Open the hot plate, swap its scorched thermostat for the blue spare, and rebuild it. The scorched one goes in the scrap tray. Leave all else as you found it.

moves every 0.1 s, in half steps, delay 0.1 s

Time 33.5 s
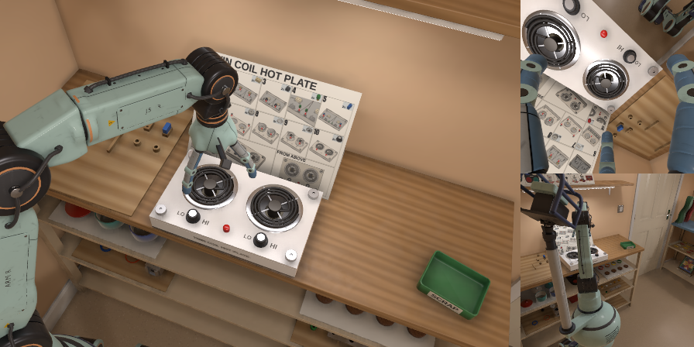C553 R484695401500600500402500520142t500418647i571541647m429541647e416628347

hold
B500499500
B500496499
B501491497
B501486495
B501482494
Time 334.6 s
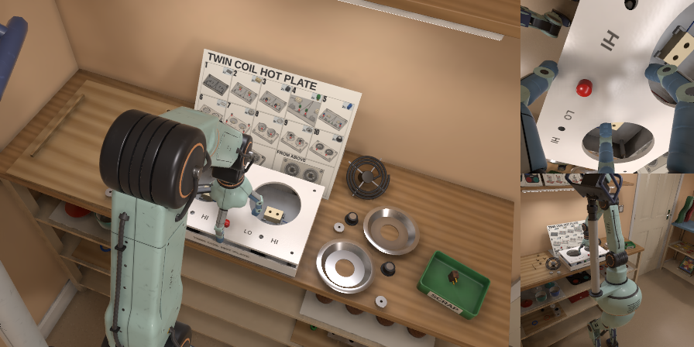C553 R493734396501600502535498594106t500431647i551527648m450526647e473609338

R501498502
hold
R500496500t500539498i467472491m532473491
hold
R499498498i468472492m531474492
R499502498i467472491m532473491
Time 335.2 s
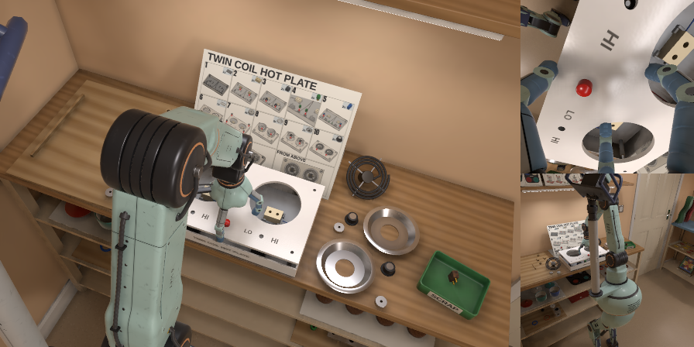C553 R493735396501600502535498594106t500431647i551526648m450526647e473609338

R500504500
R500506500t500540498i466471490
R500506500
R499506498
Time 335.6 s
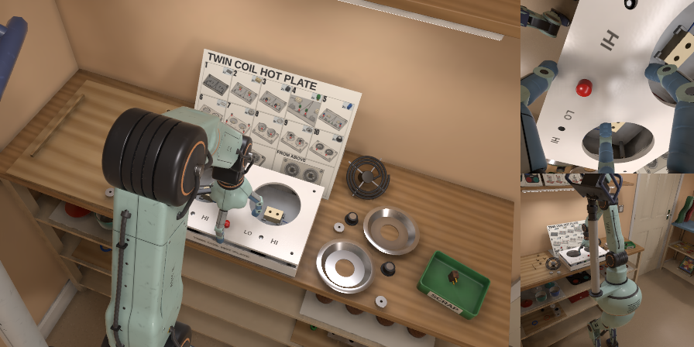C553 R493736396501600502535498594106t500431647i551526648m450526647e473609339

Ri468472491m531473491
R500498500
hold
hold
R500500500
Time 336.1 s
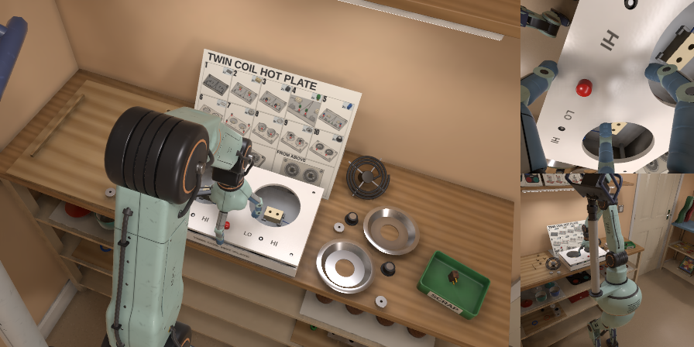C553 R493737396501600502535498594106t500431647i551526648m450526647e473609340

R500504500
R499510498
R499514498
R500512500
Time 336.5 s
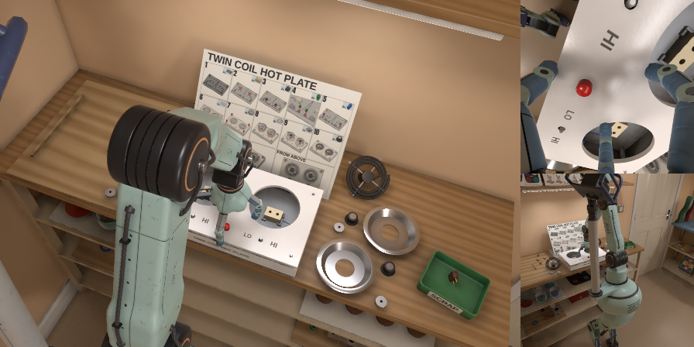C553 R493740396501600502535498594106t500431647i551526648m450526647e474610341

R500506500i468471491m530472491
R500502500
hold
hold
R500500500500500500500t500521501i483486498m516487498
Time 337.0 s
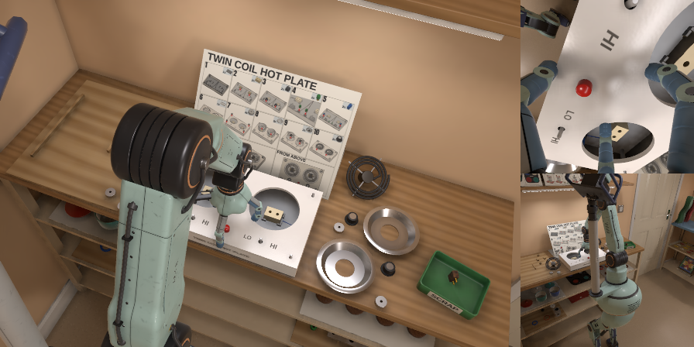C553 R493741396501600502534498594106t500431647i551526648m450526647e474611343

Rt500501500i500500501m500500501
R500498500t500498500i502501500m498501500
R500494500t500496500i504502500m496502500
R500480500t500493500i509506500m490506500
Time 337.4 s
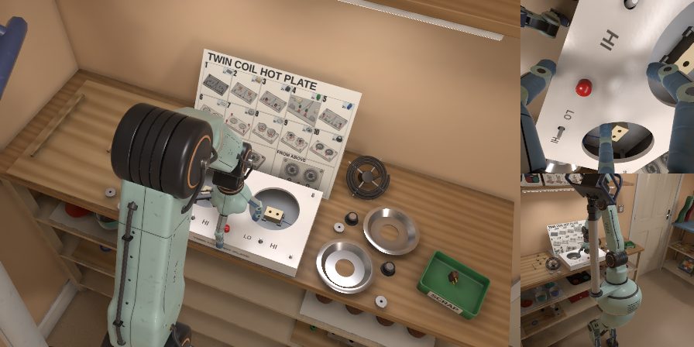C553 R493741396501600502534498594111t500428646i553528648m448527648e474611343

R499464498t500492499i513509499m486510499
R499456498t500498500i509508499m490509499
R500458500t500502501m495505499
R500474500t500504501
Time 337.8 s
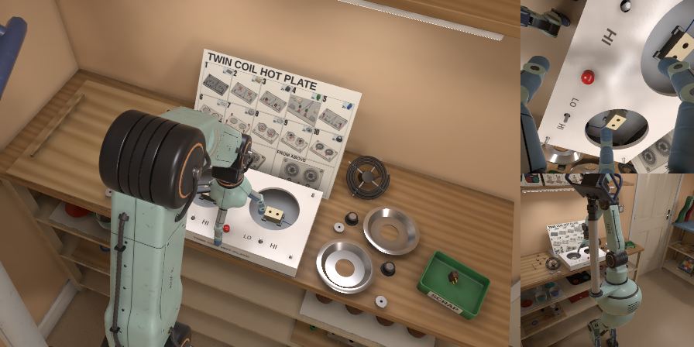C553 R492733396501600502534498594135t500422646i564536647m436536647e472609338

hold
hold
hold
R519500492500492500500t500506500i495498500m505498500
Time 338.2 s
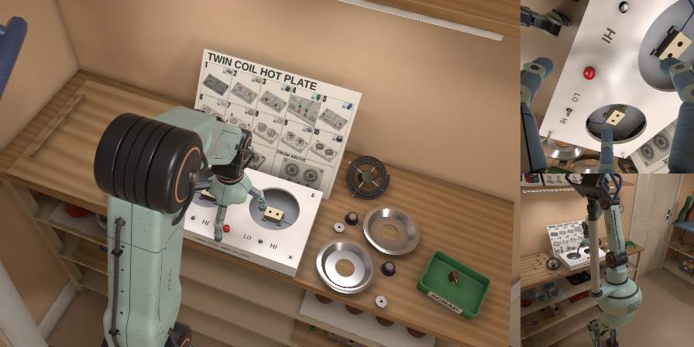C553 R493731396501600502534498594133t500425647i564537647m435537647e472608336

R542498482500484500500t500512500i490495500m510495500
R569496470500476500500t500511500i490495500m510495500
R592496460499466498500t500508500i491495500m510494500
R605496454499462498500t500505500i491494500m510494500
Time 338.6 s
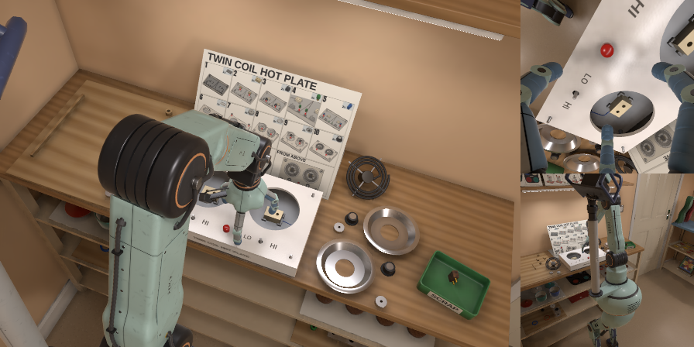C553 R504731391500600502521498598112t500436647i555532647m445532647e473608334

R610500450496460498500t500504500i491494500m510494500
R608506451496460498500t500506500i491494500m510494500
R608510451499460498500t500507500i490495500m510494500
R608512451499460498500t500508500i490495500m510494500
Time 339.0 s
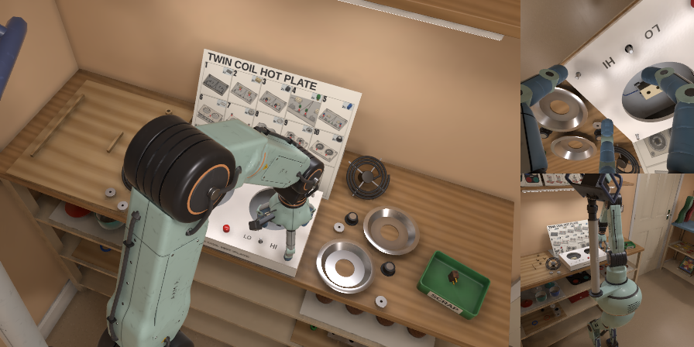C553 R527731381499600501490499599091t500442647i545525647m456525647e480609335

R608514451498458497500t500509500i490494500m510494500
R608518451498458497500t500509500i490494500m511494500
R608520451498460497500t500511500i489494500m511494500
R606524453498460497500t500512500i494497500m505497500
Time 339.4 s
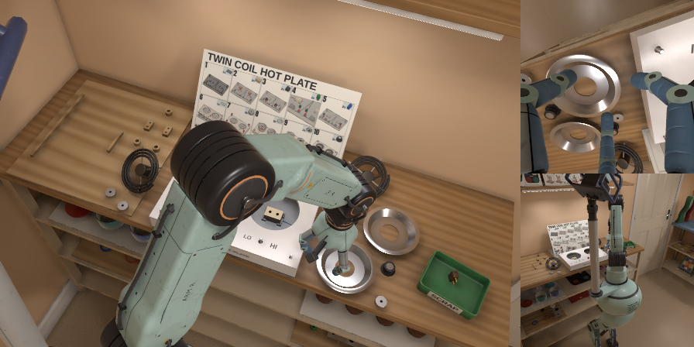C553 R551734370499600501460499592066t500453647i533519647m468518647e493613337

R604530452499460498500t500512500i495497500m505497500
R602532453499462498500t500512500i497498500
R597530457498464497500t500509498i485491495m515491495
R574524466499472498500t500504500i498499500m501500500
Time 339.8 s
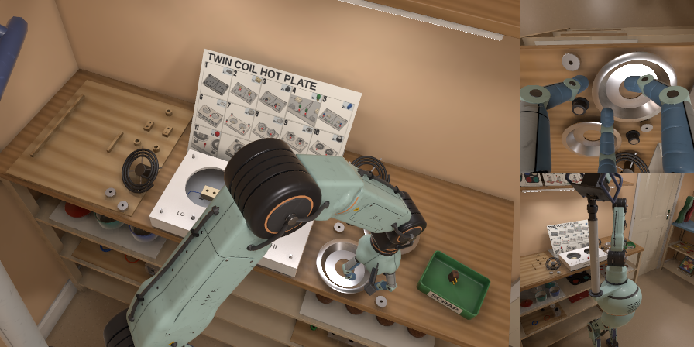C553 R573740360499600500435499576046t500468647i527515647m474515647e509621337

R548518478499482498500t500501500
R525510490
R508504497499498498500
hold
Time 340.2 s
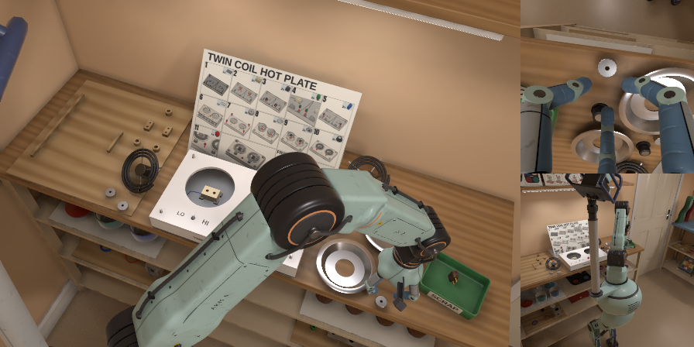C553 R582744356499600500427500568042t500470646i525514647m475515647e517627336

Rm499500500
R499502498
R496512488
R494522477502500499500
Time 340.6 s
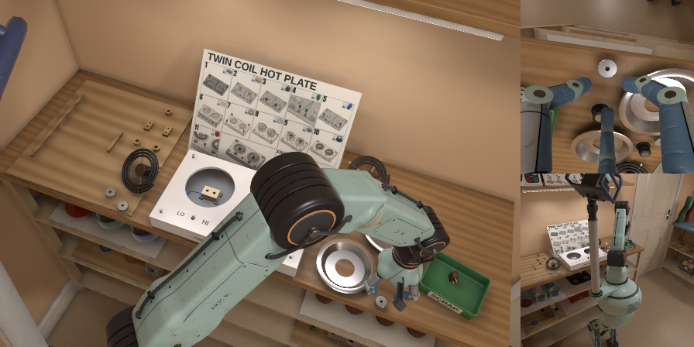C553 R582744355500600500427500568043t500470646i525515647m475515647e517627336

R494532475
R495538479
R496532488
R498520497
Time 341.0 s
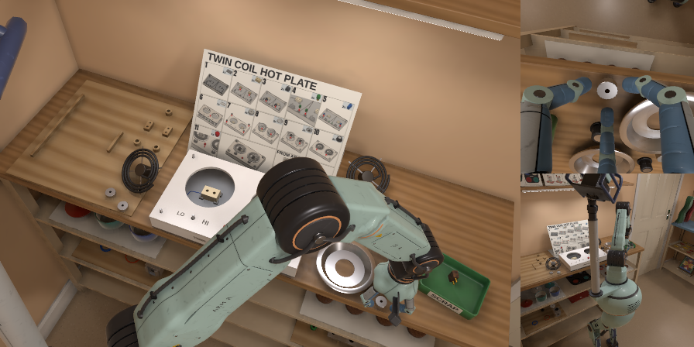C553 R581751351500600500427500568043t500470646i525515647m474515647e519628335

R500508500
hold
hold
Rt500506500i494497500m506497500
Rt500512500i489494500m511494500
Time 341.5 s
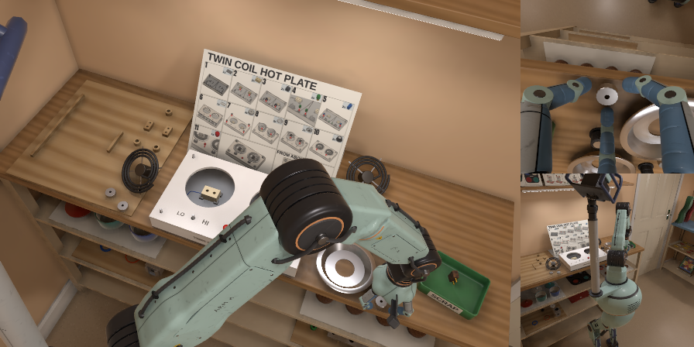C553 R581753350500600500427500568043t500470646i525515647m474515647e520629335

Rt500512500i489493500m511494500
Rt500511500i493496499m510494499
Rt500503498i494496497m506497497
Rt500508495i488493492m512493493
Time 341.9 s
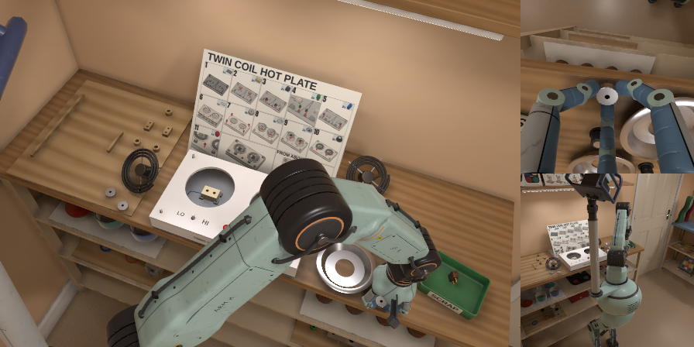C553 R581753350500600500427500568024t500481648i517510648m483510648e520629335

Rt500513492i481489488m518489488
hold
R500498500m517490490
R500486500t500514493
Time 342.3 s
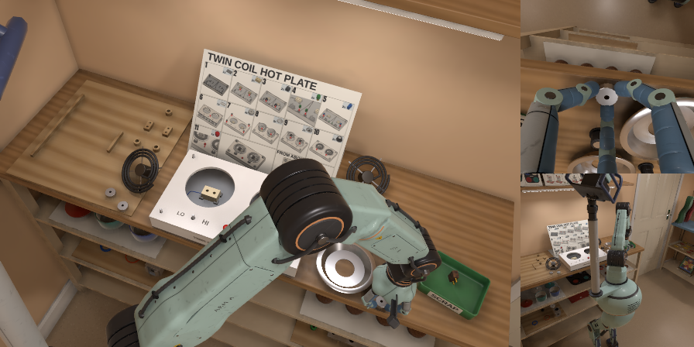C553 R581753350500600500427500568022t500481646i516509646m484509646e520629335

R500472500
R500466500i481490489m518490489
R499468498t500515493i481489489m518489489
R499480498
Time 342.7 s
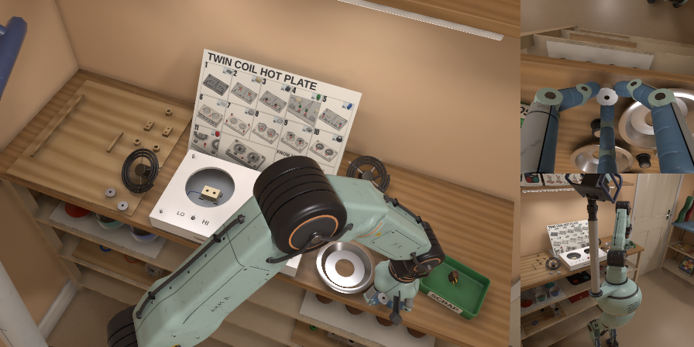C553 R581747350500600500427500568022t500481646i516509646m484509646e518627334

hold
hold
hold
R481494508500488500500
R458486518500474500500
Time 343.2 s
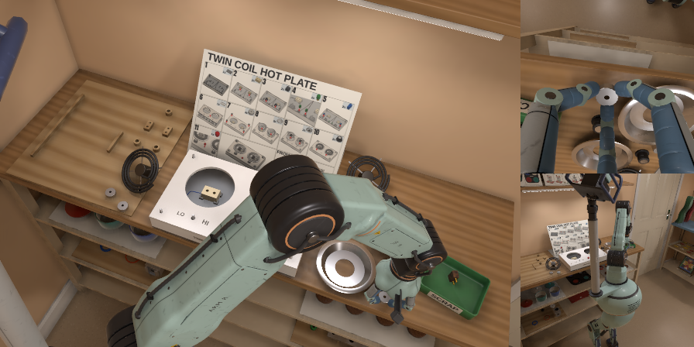C553 R581745350500600500427500568022t500481646i516509646m484509646e517626334

R431478530499458498500
R408470540497444500500
R396466543498436501500
R394466545500436503500
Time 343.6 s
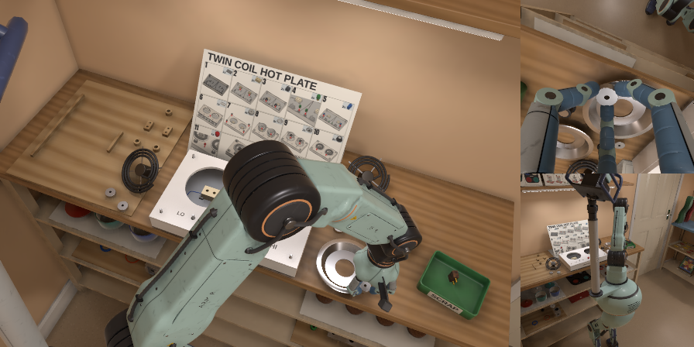C553 R566741356501600499410501543022t500481646i516509646m484509646e506619335

R392466546500436503500
R391464547501434502500
R392464546501434502500
R400468543500438503500
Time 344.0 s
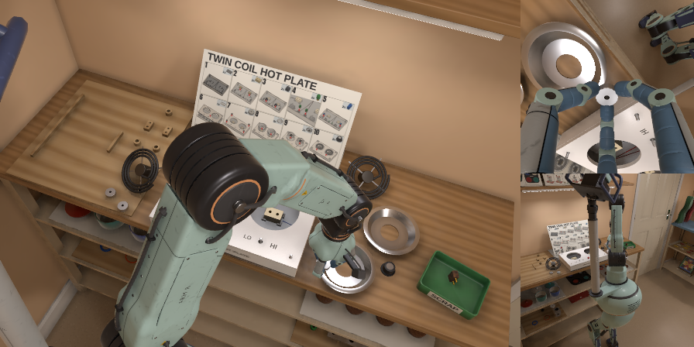C553 R543733366501600500400501495022t500481646i516509646m484509646e488611334

R423476533500452503500
R449484522500468503500
R474492512501484502500
hold
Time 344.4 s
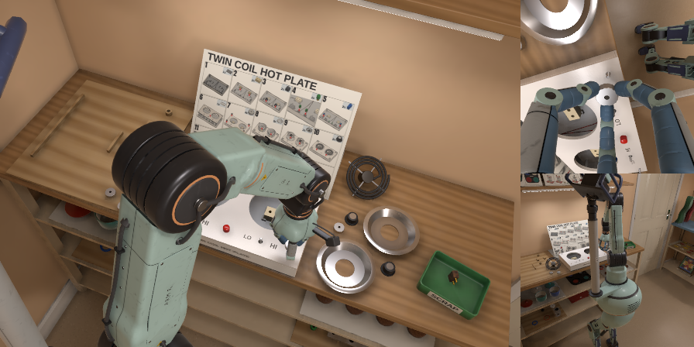C553 R526728373501600499409500459022t500481646i516509646m484509646e478607330

hold
hold
R509510496
R516520491
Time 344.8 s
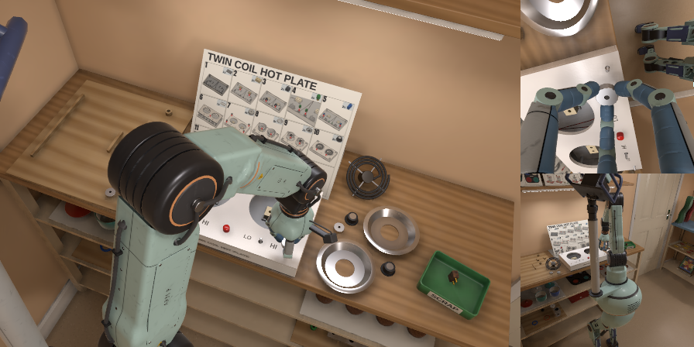C553 R525728374500600500409500457022t500481646i516509646m484509646e477607330

R516530491
R514532492500502500500
R506530495
R502522499
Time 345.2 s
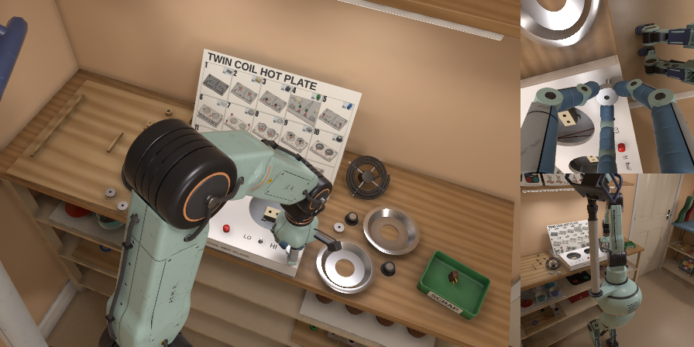C553 R528734372500600500409500458022t500481646i516509646m484509646e481609333

R500514500500500500500
R503510500
R503506500
hold
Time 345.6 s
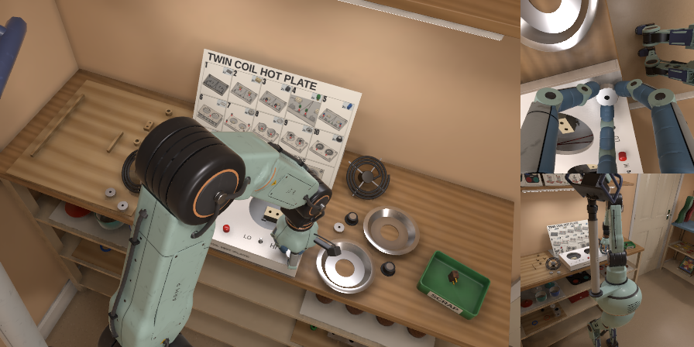C553 R528737372500600500409500458022t500481646i516509646m484509646e484610335

hold
R501500502500504500500
R501500502500508500500
R503498500500512500500
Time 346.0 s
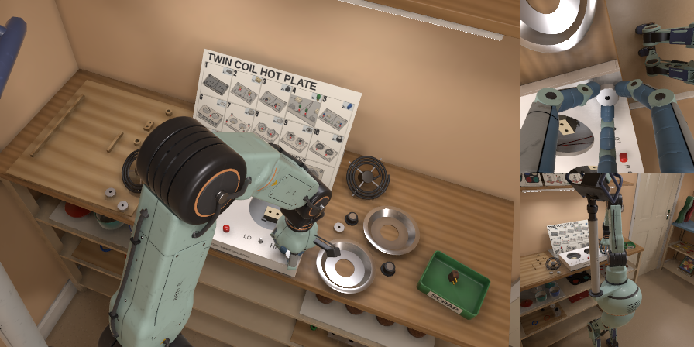C553 R528738372500600500408500460022t500482646i516510646m484510646e484610335

R503498500500522500500
R501500502500558500500
R501500502500596500500
R503500500500614500500
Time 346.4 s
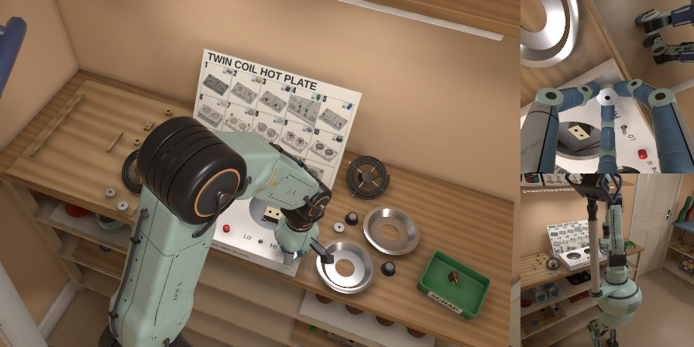C553 R528738372500600500400500492022t500482646i516509646m484510646e484610335

R503500500500618500500
R501500502500616500500
R501500502500618500500
R503500500500618500500
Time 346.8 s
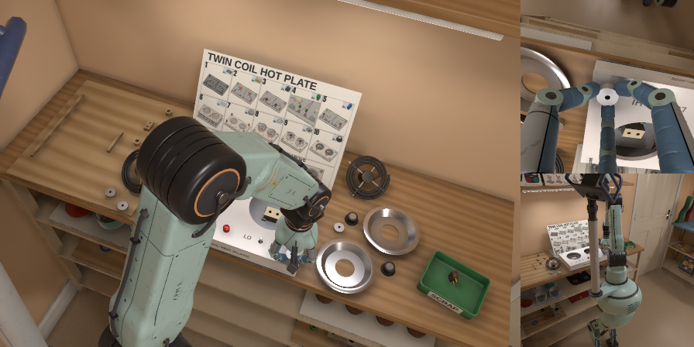C553 R528738372500600500429500571022t500482646i517509646m485510646e484610335

R503500500500618500500
R501500502501616502500
R501500502501616502500i480490489m516487490
R503500500500616500500
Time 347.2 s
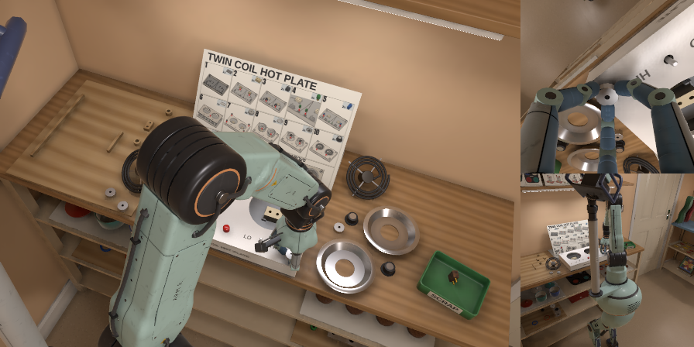C553 R528738372499600500509500600022t500481646i517509646m485510646e484610335

R501500502500618500500
R501500502500618500500
R503500500500618500500
R503500500500616500500
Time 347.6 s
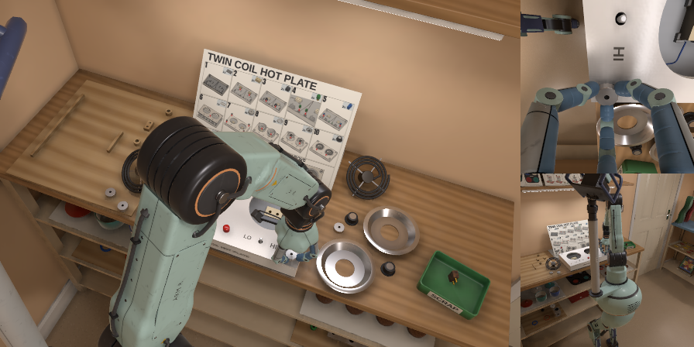C553 R528738372500600500583500556022t500481646i516509646m484509646e484610335

R501500502500616500500
R501500502500616500500
R501500502500616500500
R501500502502616499500
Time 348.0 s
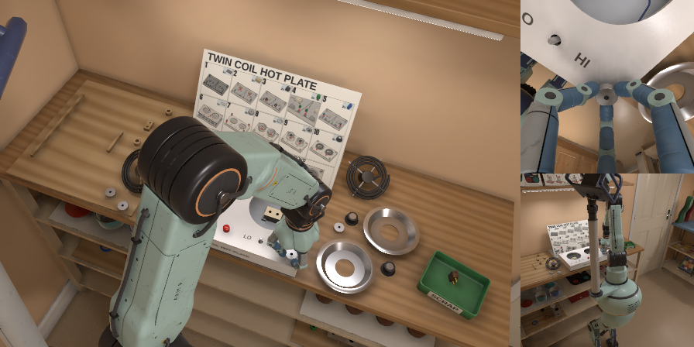C553 R528738372499600499596500472022t500481646i515509646m483508646e484610335

R500500500502616499500
R500500500500616500500t500515492i483490490m519489489
R501500502500616500500
R501500502500614500500
